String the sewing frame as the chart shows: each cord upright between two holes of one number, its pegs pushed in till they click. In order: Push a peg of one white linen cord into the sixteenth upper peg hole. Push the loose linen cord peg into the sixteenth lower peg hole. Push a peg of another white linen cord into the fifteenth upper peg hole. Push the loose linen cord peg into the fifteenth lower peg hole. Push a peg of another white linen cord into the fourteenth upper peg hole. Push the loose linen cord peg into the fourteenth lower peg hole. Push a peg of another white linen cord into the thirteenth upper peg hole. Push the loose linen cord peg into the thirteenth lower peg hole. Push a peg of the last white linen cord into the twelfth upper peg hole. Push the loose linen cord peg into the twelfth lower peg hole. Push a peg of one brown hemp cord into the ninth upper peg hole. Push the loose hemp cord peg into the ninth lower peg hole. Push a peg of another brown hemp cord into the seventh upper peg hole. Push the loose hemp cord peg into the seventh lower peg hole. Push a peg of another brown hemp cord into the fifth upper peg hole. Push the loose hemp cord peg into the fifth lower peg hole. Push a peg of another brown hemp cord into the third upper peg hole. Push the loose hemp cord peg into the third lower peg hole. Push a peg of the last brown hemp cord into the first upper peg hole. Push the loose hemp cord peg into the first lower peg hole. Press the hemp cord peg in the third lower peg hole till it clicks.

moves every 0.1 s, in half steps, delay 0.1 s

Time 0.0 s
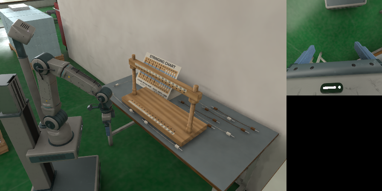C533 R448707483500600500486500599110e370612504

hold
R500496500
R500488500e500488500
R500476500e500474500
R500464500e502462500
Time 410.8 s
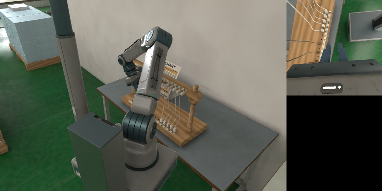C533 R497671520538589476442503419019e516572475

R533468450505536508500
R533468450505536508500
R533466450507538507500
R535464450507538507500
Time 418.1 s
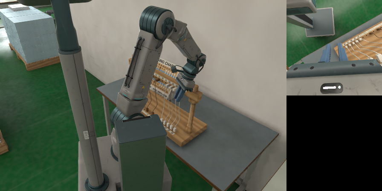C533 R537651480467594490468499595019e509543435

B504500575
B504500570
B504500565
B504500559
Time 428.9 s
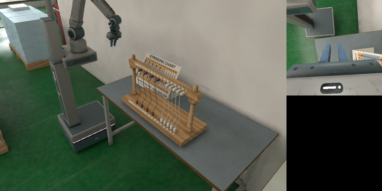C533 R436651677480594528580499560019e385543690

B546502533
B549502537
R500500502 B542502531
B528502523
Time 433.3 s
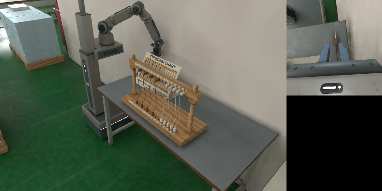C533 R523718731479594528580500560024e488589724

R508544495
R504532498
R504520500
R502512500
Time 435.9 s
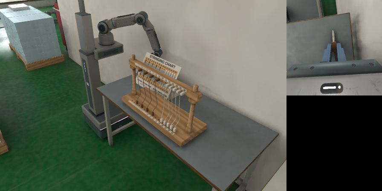C533 R522740734480594528581500559013e495606723

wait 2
R500498500
R500496500
R500490498
R500482498
R500474498
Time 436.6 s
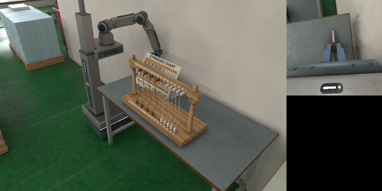C533 R522738734480594528581500559013e494604723

R500468498
R500460498
R500450496
R499440494
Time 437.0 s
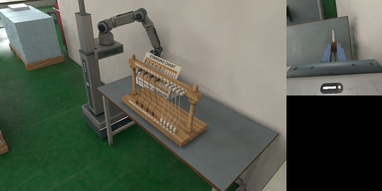C533 R522731734480594528581500559013e493599724

R501432494e476448501
R503426494e474446501
R503418494e470442505
R501414494e467442510
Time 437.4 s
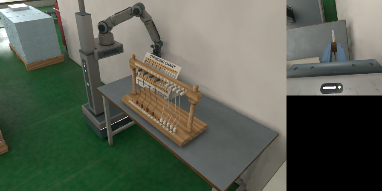C533 R523714732480594528581500559013e487585724

R501414494e467444510
R501416492
R501422492
R501428492
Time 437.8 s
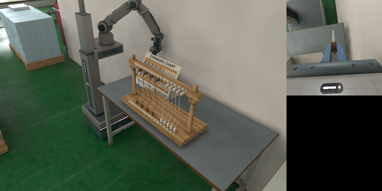C533 R523699731480594528581500559013e481576726

R505430491
R505430491
R503434492
R501438494
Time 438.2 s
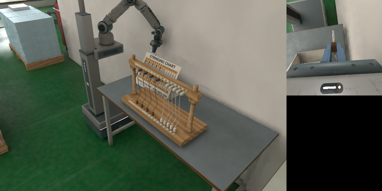C533 R524684729480594528581500559013e475568728

R501446494
R502450496
R502454496
R500456496500502502500
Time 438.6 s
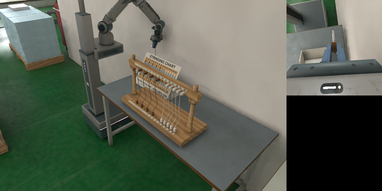C533 R524671728480594528581500559013e469562730

R496460498
R494464503500502500500
R489466507500504500500
R485472510500504500500
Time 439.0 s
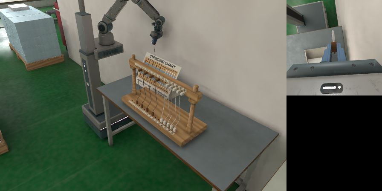C533 R523664728480594528582500558013e466559732

R481478512500504500500
R475484513500506500500
R469486512500506500500
R465488510500506500500
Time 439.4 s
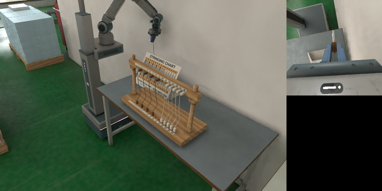C533 R518659731482594529584500554013e459553734

R460492504500506500500
R456496501500506500500
R449498498500506500500
R445500494500506502500
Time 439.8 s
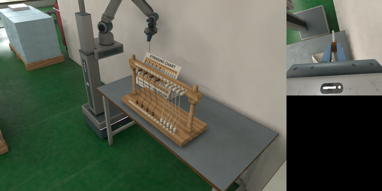C533 R508658731483594529587500550013e452549736

R444502486500506500500
R445502478500506500500e463486494
R445502472500506500500
R444500466500506502500
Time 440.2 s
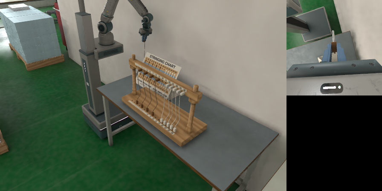C533 R498659728484594530589500547013e447546736

R443500462500506502500
R445500458500504500500
R447500456500506500500
R447500456500506500500
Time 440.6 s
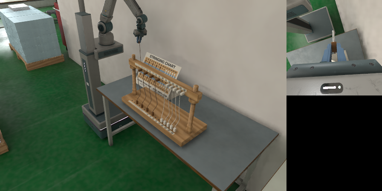C533 R485659718486594531591500542013e439544734

R450500451500506500500
R452498447500506500500
R454498447500506502500
R456500449500506502500
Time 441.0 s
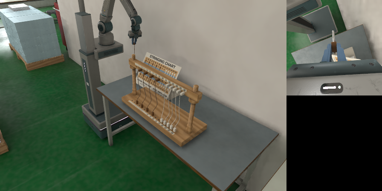C533 R476659709487594532592499539013e436543733

R462500448498506500500
R466498445498506500500
R469498443500506500500
R473500441500506500500
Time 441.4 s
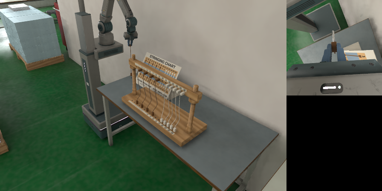C533 R468658698488594532594500534013e434543730

R477502440500506500500
R481500442500506502500
R486500443e500512468
R488500447500504500500e500512468
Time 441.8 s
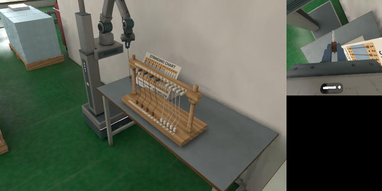C533 R464659685489594533595500530013e436546724

R490502451500506500500
R493502456
R496500464498504500500
R496500468
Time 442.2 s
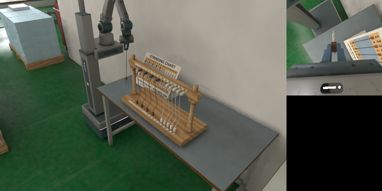C533 R462659675490594534596500528013e437548717

R495500474
R496500480500502500500
R498500486
R499500492
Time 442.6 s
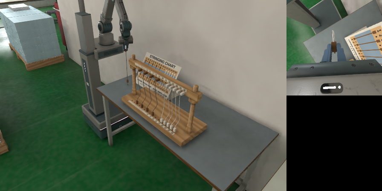C533 R461659670491594533597500526013e437550714

hold
hold
hold
hold
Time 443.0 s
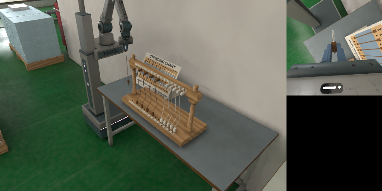C533 R461659669491594533597500526013e437550714

hold
hold
hold
hold
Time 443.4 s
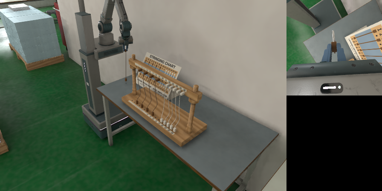C533 R461659669491594533597500526013e437550714

hold
hold
hold
hold
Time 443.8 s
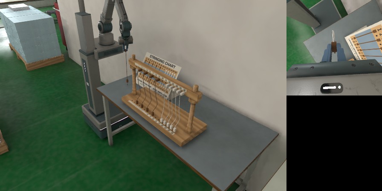C533 R461659669491594533597500526013e437550714

hold
hold
hold
hold
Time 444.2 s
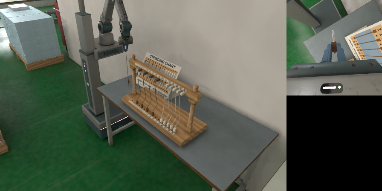C533 R461659669491594533597500526013e437550714

hold
hold
hold
hold
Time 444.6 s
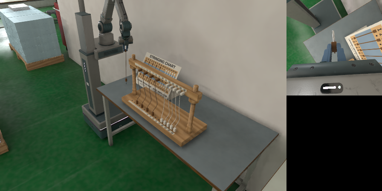C533 R461659669491594533597500526013e437550714

hold
hold
hold
hold
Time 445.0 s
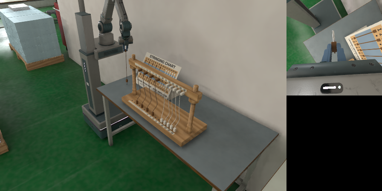C533 R461659669491594533597500526013e437550714

hold
hold
hold
hold
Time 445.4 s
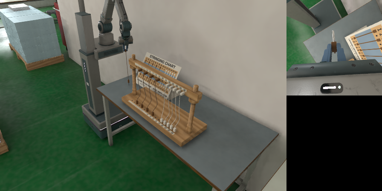C533 R461659669491594533597500526013e437550714

hold
hold
hold
hold
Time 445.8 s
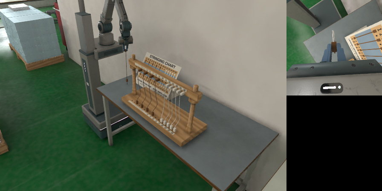C533 R461659669491594533597500526013e437550714

hold
hold
hold
hold
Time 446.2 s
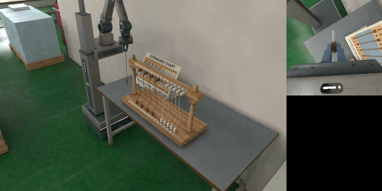C533 R461659669491594533597500526013e437550714

hold
hold
hold
hold
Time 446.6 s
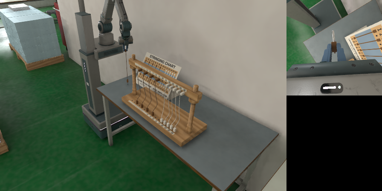C533 R461659669491594533597500526013e437550714

hold
hold
hold
hold
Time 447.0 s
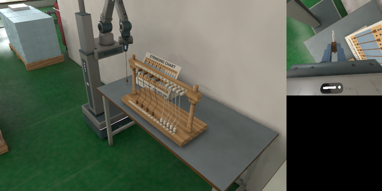C533 R461659669491594533597500526013e437550714

hold
hold
hold
hold
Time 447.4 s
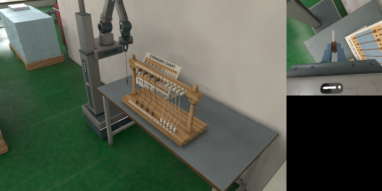C533 R461659669491594533597500526013e437550714

hold
hold
hold
hold
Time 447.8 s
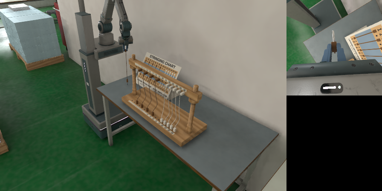C533 R461659669491594533597500526013e437550714

hold
hold
hold
hold
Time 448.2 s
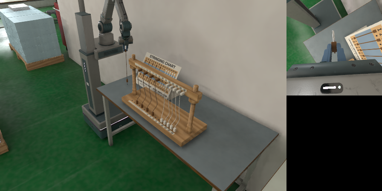C533 R461659669491594533597500526013e437550714

hold
hold
hold
hold
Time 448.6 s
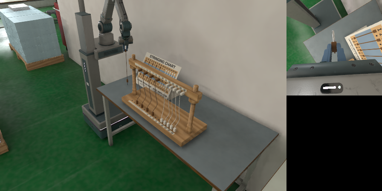C533 R461659669491594533597500526013e437550714

hold
hold
hold
hold
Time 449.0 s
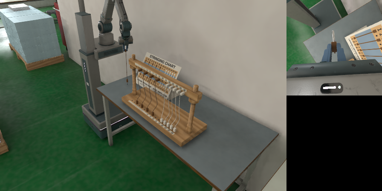C533 R461659669491594533597500526013e437550714

hold
R502498502 B499500500
B498500500
R504500504 B497500500
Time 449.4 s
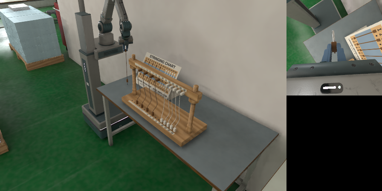C533 R461659669491594533597500526013e437550714

R505500506 B496500500
R507500505 B495500500
R507500505 B495500501
R509500507 B494500501
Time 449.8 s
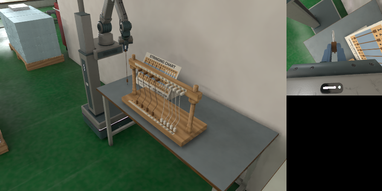C533 R461659669491594533597500526013e436550713

R511500509 B494500501
R511498509 B493500500
R511500509 B492500500
R513500511 B491500501
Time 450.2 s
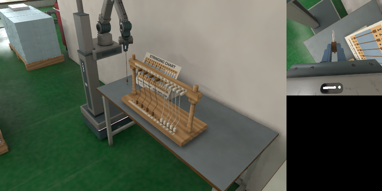C533 R461659669491594533597500526013e435550712

R513500513 B491500501
R516498514 B490500501
R516498514 B489500501
R515500512 B488500501
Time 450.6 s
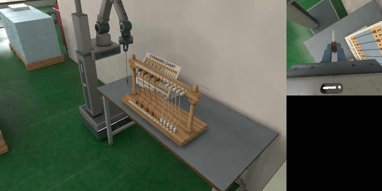C533 R461659670491594533597500526013e433550711

R517500512 B488500501
R520500514 B488500501
R520500516500502498500 B487500501
R520500518 B486500501
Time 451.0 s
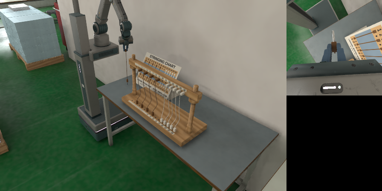C533 R462659670491594533596500526013e430550709

R520500518 B486500501
R522500518 B486500501
R524500517 B485500501
R522500520 B484500502
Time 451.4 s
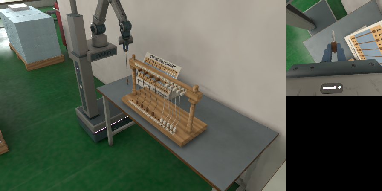C533 R462659670491594533597500526013e426549707

R522500520 B484500502
R524500519 B484500502
R526500519 B484500501
R524500519 B483500501
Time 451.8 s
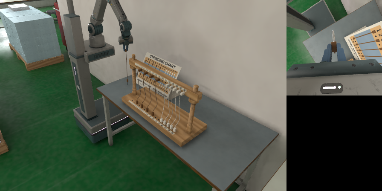C533 R462659670491594533596500526013e423549704

R523498522500502500500 B483500501
R525498521 B483500501
R527500521 B482500502
R527500521 B482500502
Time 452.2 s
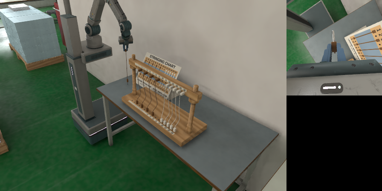C533 R462659670491594533597500526013e420549702

R527500521 B482500502
R527500523 B482500501
R529500523 B482500501
R527498521e506502499 B482500501
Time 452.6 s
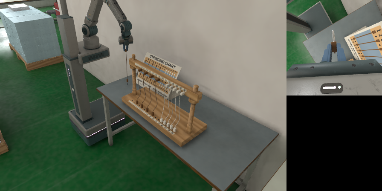C533 R462659670491594533596500526013e416550699

R527498521 B482500502
R527500521500502500500 B482500502
R527500521 B482500502
R527500523 B482500501
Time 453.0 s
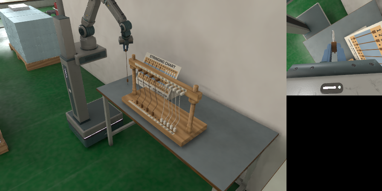C533 R462659670491594533597500526013e411550694

R527500521 B482500501
R527500521 B482500501
R525500521 B482500501
R525500521 B482500501
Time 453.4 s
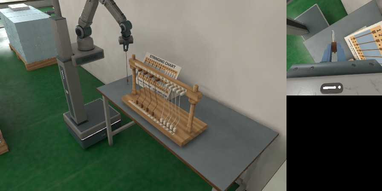C533 R462659670491594533596500526013e409551691

R525500521 B483500502
R527500521 B483500502
R524500519 B484500502
R522500520 B484500501
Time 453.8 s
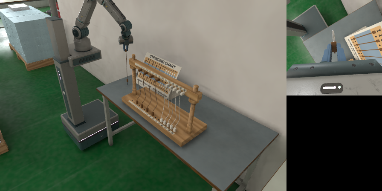C533 R462659670491594533596500527013e405552687

R522500518500502500500 B484500501
R524500517 B484500501
R522498518 B485500501
R522498520 B486500501
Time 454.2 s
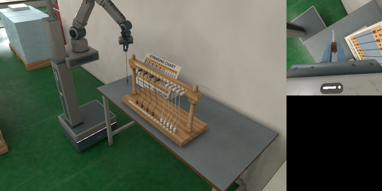C533 R462659670491594533596500526013e403553684

R520500518 B486500501
R520500516 B486500501
R518500516 B487500501
R518500516 B487500501
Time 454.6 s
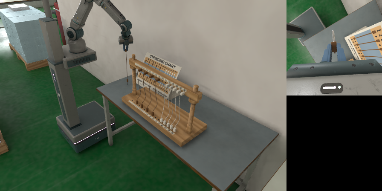C533 R461659670491594533596500527013e401554682

R518500514 B488500501
R515500512 B489500501
R515500512 B490500501
R516500514500502500500 B490500501
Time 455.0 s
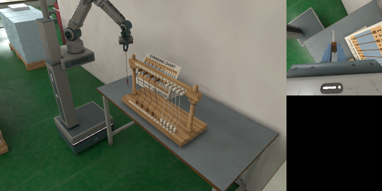C533 R462659670491594533596500527013e399555680

R513498511 B490500501
R511500509 B491500500
R511500509 B492500500
R511500509 B493500500
